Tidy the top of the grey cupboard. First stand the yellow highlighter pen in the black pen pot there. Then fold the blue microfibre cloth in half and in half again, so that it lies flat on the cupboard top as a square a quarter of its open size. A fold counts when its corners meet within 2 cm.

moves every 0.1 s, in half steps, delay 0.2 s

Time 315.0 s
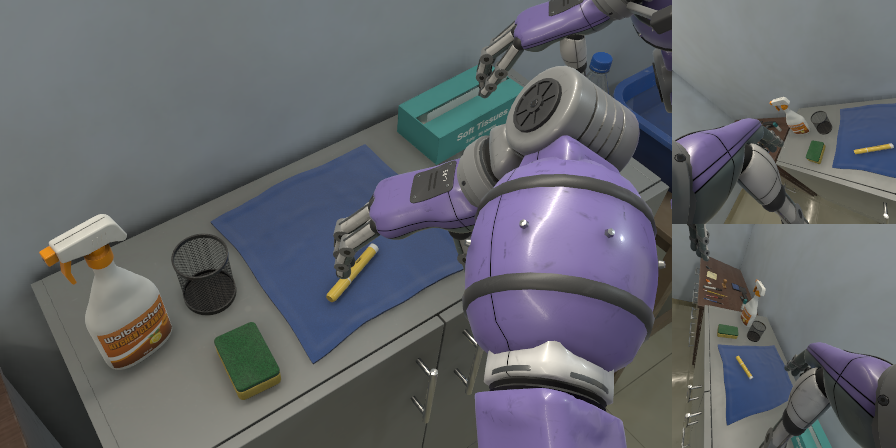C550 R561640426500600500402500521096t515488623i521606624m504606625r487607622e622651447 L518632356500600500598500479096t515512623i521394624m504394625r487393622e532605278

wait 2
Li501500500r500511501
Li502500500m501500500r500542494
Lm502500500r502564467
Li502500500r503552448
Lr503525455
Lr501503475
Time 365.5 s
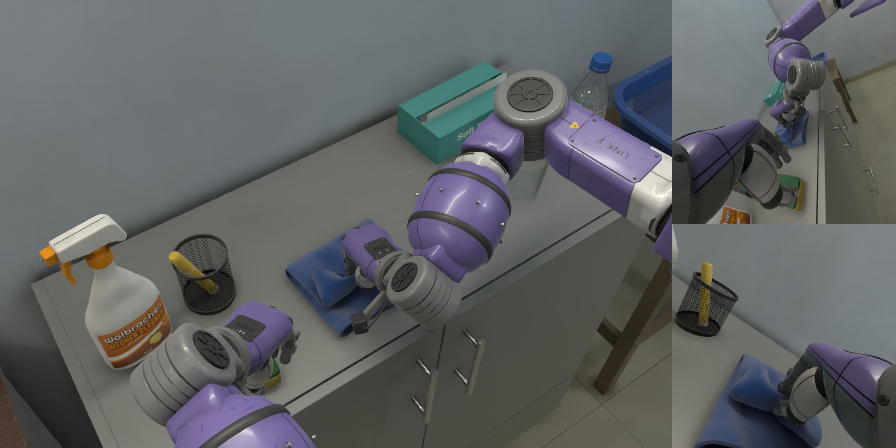C550 R507712409488594531460467585001t513533624i522549625m503550627r488547621e564656431 L479682353497600509459507409031t515476624i524430625m506430625r490460566e515648274

hold
Rt507542479i496476487
Rt505532486i498486493m501493494r499505501
Rt503509497i499507501m500511500r499511501
Rt502491500i500518500m501515499r499521500
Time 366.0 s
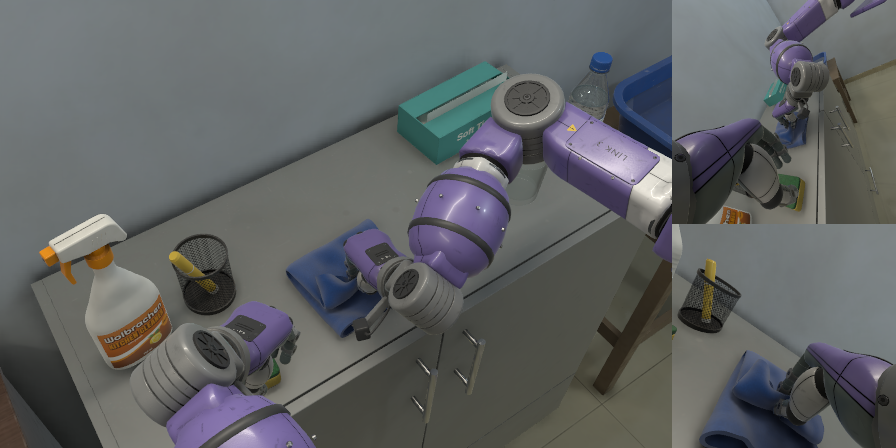C550 R507713408489594531460467585001t513534624i521550625m503551627r488548622e564656431 L479682353497600509459507409031t515476624i524430625m506430625r490460566e515648273

Rt503488500i502519500m501518498r500518500
Rt502485501i501518498m502514498r501511499
Rt501493500i500508499m500507499r501505500
Rt500499500i500501500m500501500
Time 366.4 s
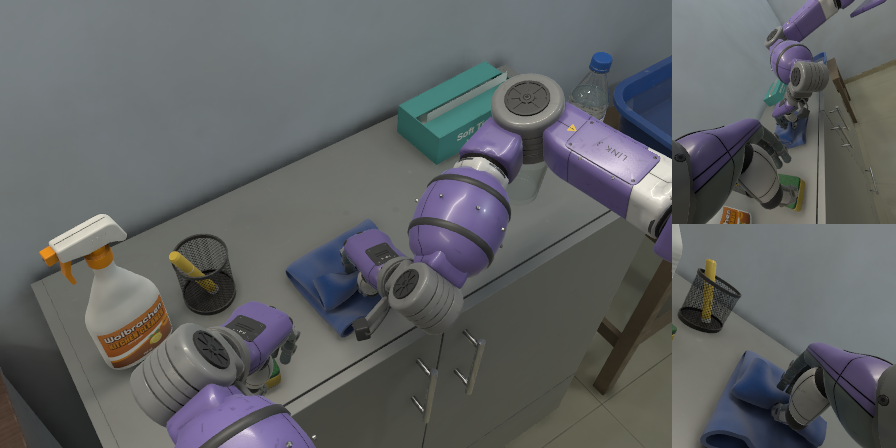C550 R507713408489594531460467585030t515525624i521569625m504569625r487568622e564656431 L479682353497600509459507409031t515476624i524430625m506430625r490460566e515648273

hold
hold
R500500498i500499500
R505500492
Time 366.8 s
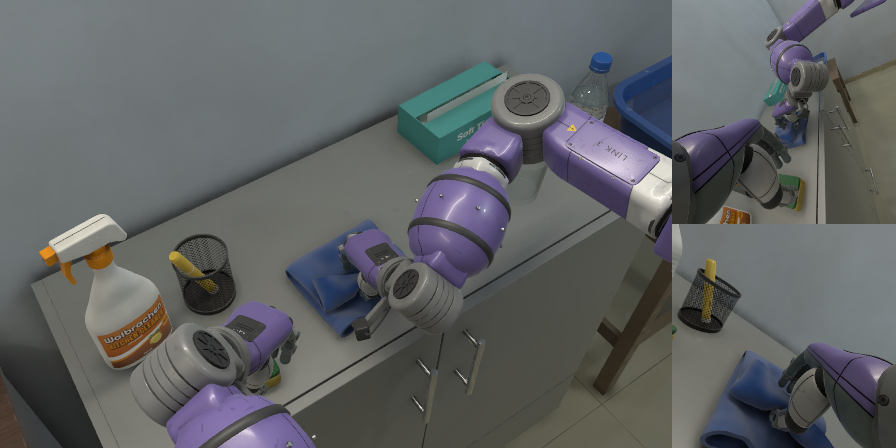C550 R507713408489594531460467585032t515523624i521571625m504570625r488570622e564656431 L479682353497600509459507409031t515476624i524430625m506430625r490460566e515648273

R509498487e492490495
R512496481e489484491
R512494479e487482489
R514494475e485480486
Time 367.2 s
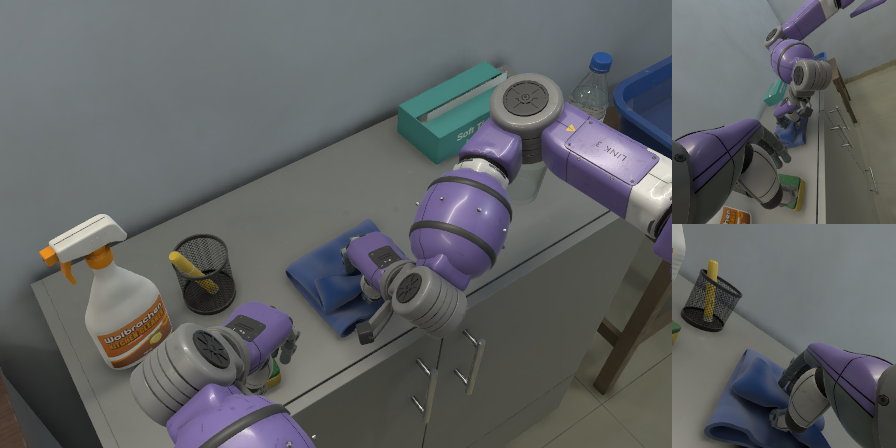C550 R508713406489594531460467585032t515523624i521570625m504570625r488570622e563655430 L479682353497600509459507409031t515476624i524430625m506430625r490460566e514649273

R519496472e481476484
R517484474e483468484
R516474475e486460483
R510460483e493452487
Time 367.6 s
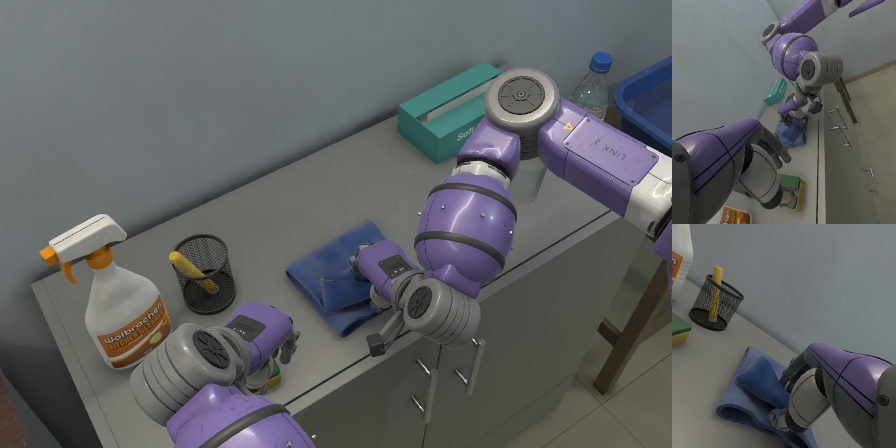C550 R512711401488594531460467585032t515523624i521570625m504570625r488570622e560650427 L479682353497600509459507409031t515476624i524430625m506430625r490460566e514649274

R507456489e499444490
R503452494e503444490
R504452498e509444495
R511450513494496501500e537438512
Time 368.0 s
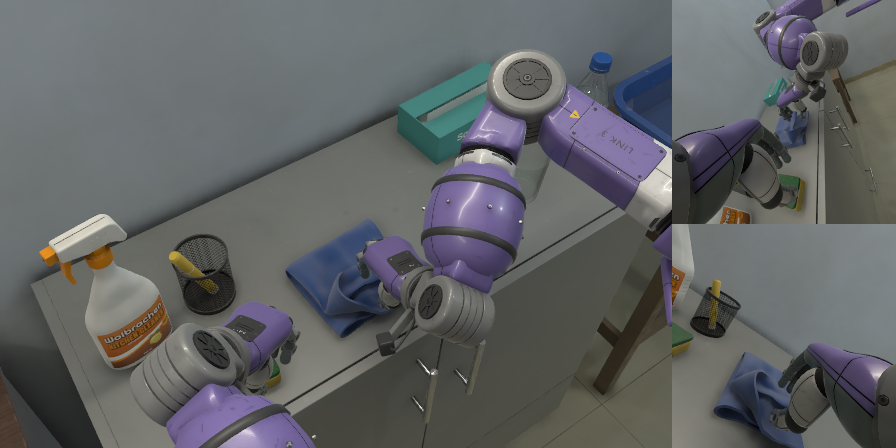C550 R513702398488594531460467585032t515523624i521570625m504570625r488570622e559639425 L479682353497600509459507409031t515476624i524430625m506430625r490460566e515648274

R521446534490490503500e573444539
R533444555484484502500e616468572
R540446568480480504500e646514589
R544450581476476504500e678544590
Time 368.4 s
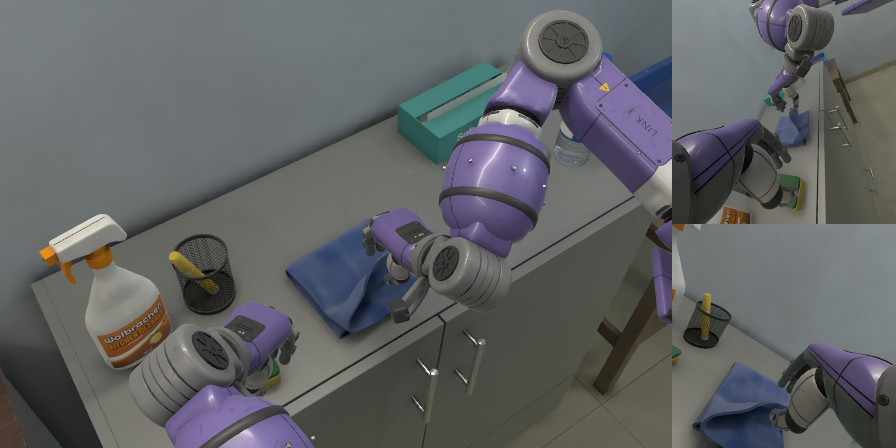C550 R517692404485596524455472585032t515523624i521570625m504570625r488570622e572629432 L479682353497600509459507409031t515476624i524430625m506430625r490460566e514648273

R546456585474474503500e684580570
R548458587474476503500e676596545
R547462591474478503500
R544468585476478502500
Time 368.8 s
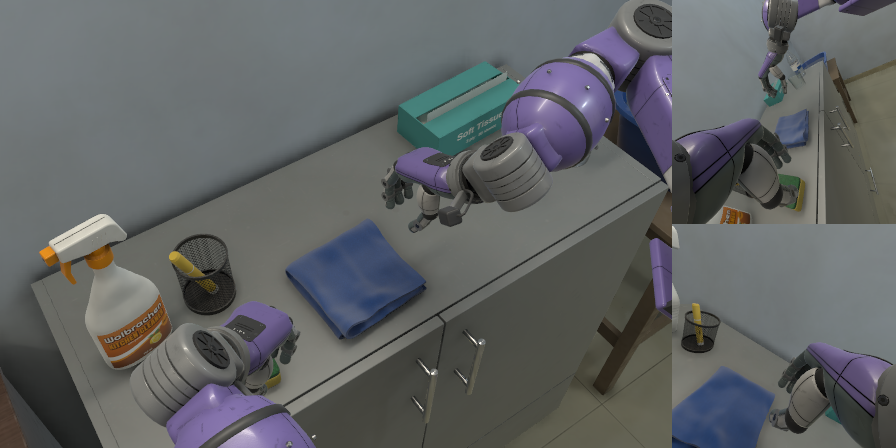C550 R526682420481598503441486580032t515523624i521570625m504570625r488570622e608643447 L479682353497600509459507409031t515476624i524430625m506430625r490460566e514649273

R537474572478482500500
R531480557482486500500
R522484544488488501500e539522494
R514492525e520506496
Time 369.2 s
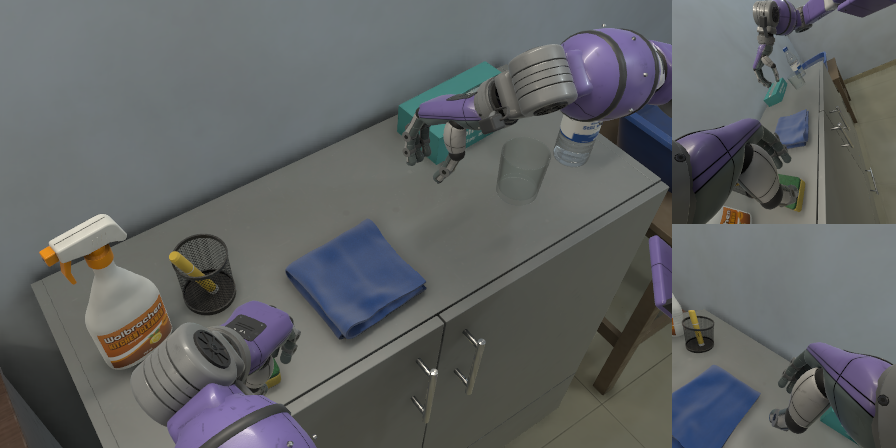C550 R533676434481597484431498572032t515523624i521570625m504570625r488570622e628656447 L479682353497600509459507409031t515476624i524430625m506430625r490460566e514648273

R505498511498498500500
hold
hold
hold
